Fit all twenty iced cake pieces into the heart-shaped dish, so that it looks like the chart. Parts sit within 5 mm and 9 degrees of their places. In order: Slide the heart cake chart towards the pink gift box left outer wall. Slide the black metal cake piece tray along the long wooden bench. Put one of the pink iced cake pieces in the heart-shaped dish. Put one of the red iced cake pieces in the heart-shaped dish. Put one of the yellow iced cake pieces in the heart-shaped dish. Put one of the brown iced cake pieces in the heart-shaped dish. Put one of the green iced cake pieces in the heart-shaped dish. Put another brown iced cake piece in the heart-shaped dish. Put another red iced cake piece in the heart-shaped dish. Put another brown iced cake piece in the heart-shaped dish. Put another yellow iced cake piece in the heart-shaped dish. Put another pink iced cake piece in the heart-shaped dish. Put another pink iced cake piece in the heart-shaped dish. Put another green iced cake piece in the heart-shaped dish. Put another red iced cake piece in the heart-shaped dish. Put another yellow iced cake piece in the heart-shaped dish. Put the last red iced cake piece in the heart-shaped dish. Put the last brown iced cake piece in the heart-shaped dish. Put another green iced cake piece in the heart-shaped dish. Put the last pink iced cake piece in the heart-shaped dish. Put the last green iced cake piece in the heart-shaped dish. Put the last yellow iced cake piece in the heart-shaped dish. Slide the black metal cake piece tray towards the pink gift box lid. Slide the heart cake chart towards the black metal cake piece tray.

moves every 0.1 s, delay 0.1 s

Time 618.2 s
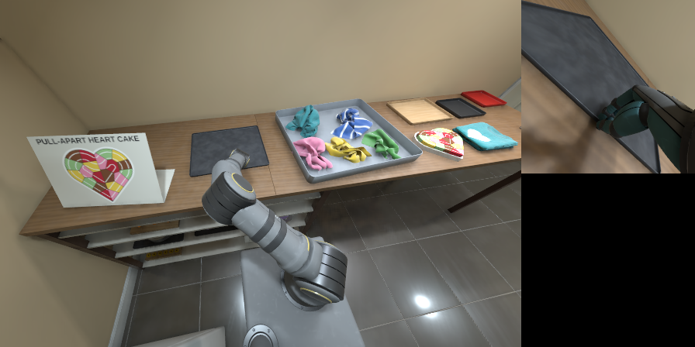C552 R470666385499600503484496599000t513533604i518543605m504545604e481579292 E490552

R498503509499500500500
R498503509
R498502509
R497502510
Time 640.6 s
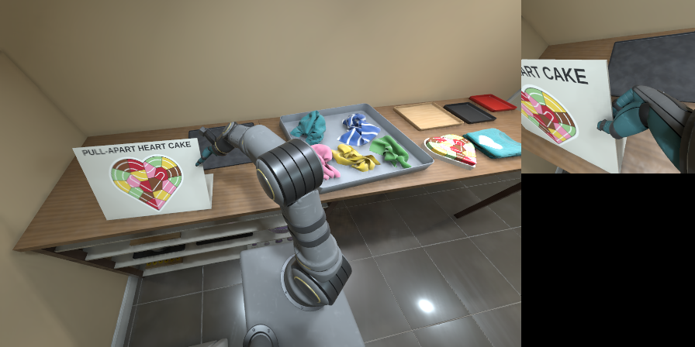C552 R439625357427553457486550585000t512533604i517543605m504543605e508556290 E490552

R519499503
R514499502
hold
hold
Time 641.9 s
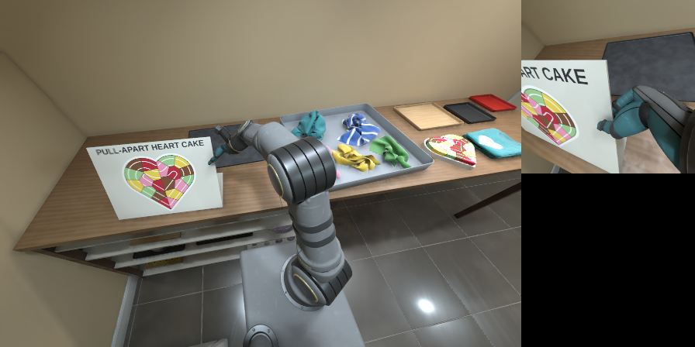C552 R450625359427553457486550585000t512533604i517543606m503543605e512554289 E490552

R531499506
R532499505
R532499505
R532499505
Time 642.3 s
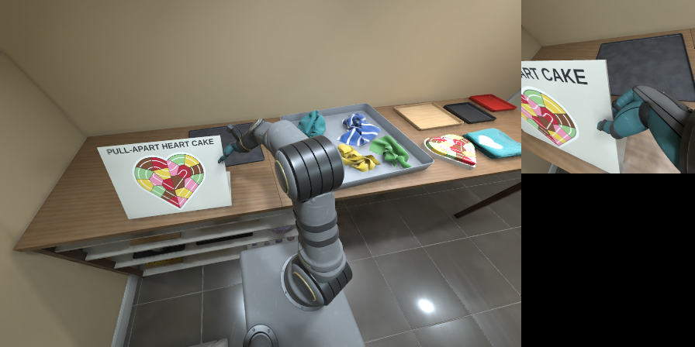C552 R460625360427553457486550585000t512533604i517543606m503543605e515553289 E490552

R533500506
R533500506
R532499506
R532499506
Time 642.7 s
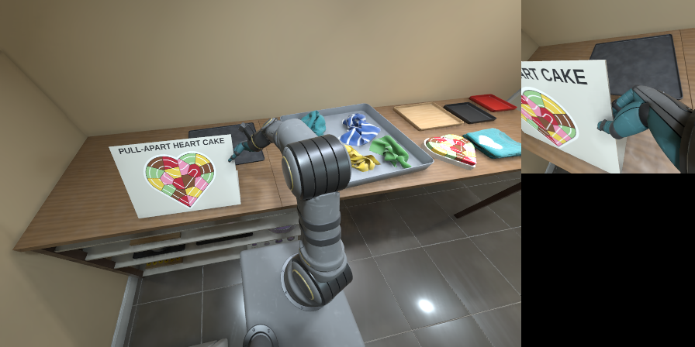C552 R469625362427553457486550585000t512533604i517543606m503543605e518553290 E490552

R532499506500500500500
R532499506e503501503
R531499506
R531499506
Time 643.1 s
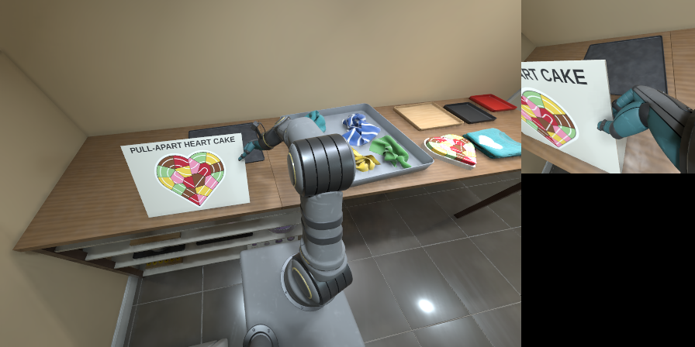C552 R479625363427553457486550585000t512533604i517543606m503543605e520553291 E490552

R531499506
R532499506
R532499506
R532500506
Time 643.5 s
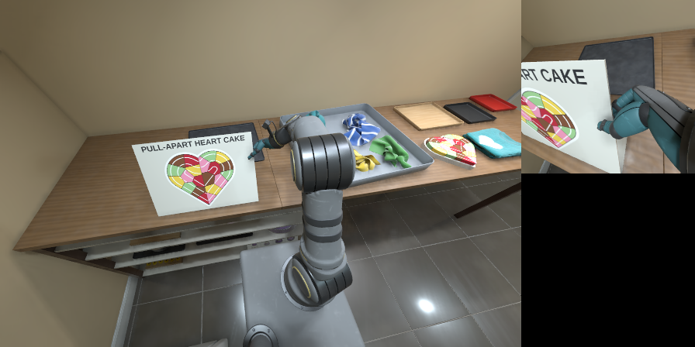C552 R488624365427553457486550585000t512533604i517543606m503543605e521553292 E490552

R532500506
R532499506
R532499506
R532499506
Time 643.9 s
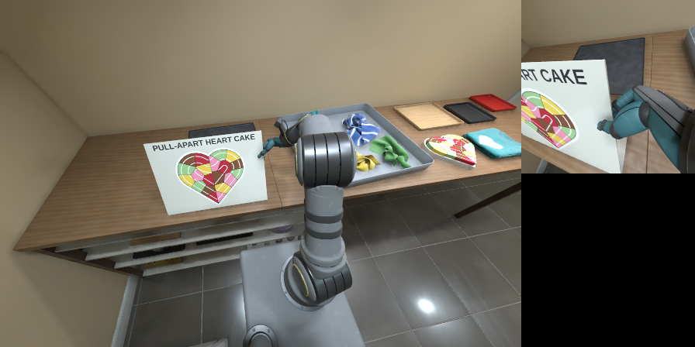C552 R498624367427553457486550585000t512533604i517543606m503543605e523554294 E490552

R532500506
R532499505t506527486i499480489m501492496
R532500505
R532499505
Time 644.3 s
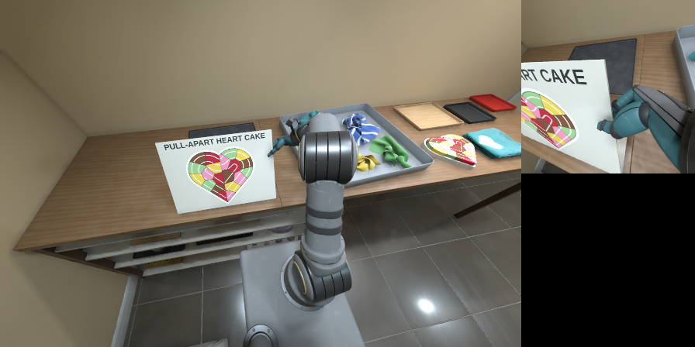C552 R507624368427553457486550585000t512533604i517543605m504543605e525556297 E490552

R531500506
R531500506
R531500506
R531500506
